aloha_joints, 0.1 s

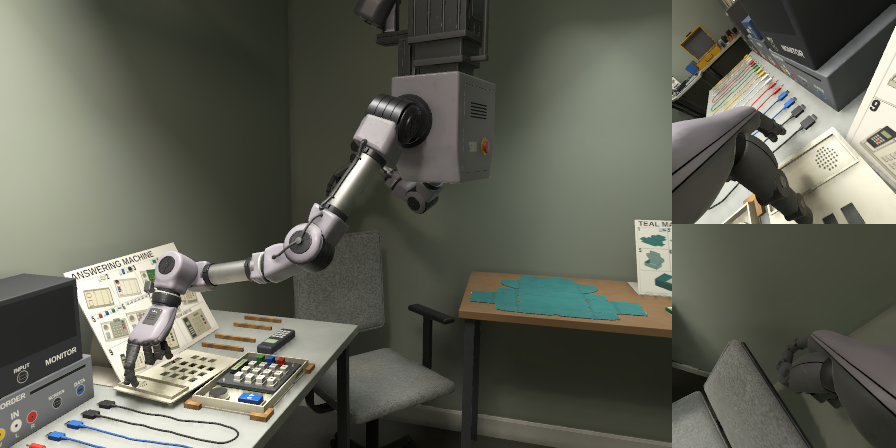R joints 34 28 98 28 -94 4, 592 -425 369, 0 0 -100, 100 0 0, 0, tips 33 78 94, 26 110 121, 5 40 64, -11 37 59, -27 36 54. L joints 17 28 58 -4 -78 91, 437 609 70, 2 -11 -99, 16 -98 12, 96, tips 15 12 123, 26 -104 125, 5 -103 126, -11 -40 66, -27 -38 59. Torso joints 730. Base. Camera -507 1278 543, 55 -82 -14, -83 -55 -1
[0.298, 0.489, 1.016, -0.065, -1.355, 1.591, 1.00, 0.015, 0.012, 0.123, 0.026, -0.104, 0.125, 0.005, -0.103, 0.126, -0.011, -0.040, 0.066, -0.027, -0.038, 0.059, 0.592, 0.491, 1.719, 0.492, -1.646, 0.071, 0.00, 0.033, 0.078, 0.094, 0.026, 0.110, 0.121, 0.005, 0.040, 0.064, -0.011, 0.037, 0.059, -0.027, 0.036, 0.054, 0.730, 0.000, 0.000, 0.000]

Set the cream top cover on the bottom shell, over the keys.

[0.299, 0.488, 1.011, -0.067, -1.351, 1.592, 1.00, 0.015, 0.011, 0.123, 0.026, -0.103, 0.125, 0.005, -0.101, 0.125, -0.012, -0.040, 0.065, -0.027, -0.038, 0.060, 0.592, 0.491, 1.719, 0.492, -1.646, 0.071, 0.00, 0.033, 0.078, 0.094, 0.027, 0.110, 0.121, 0.005, 0.040, 0.064, -0.011, 0.037, 0.059, -0.027, 0.036, 0.054, 0.730, 0.000, 0.000, 0.000]
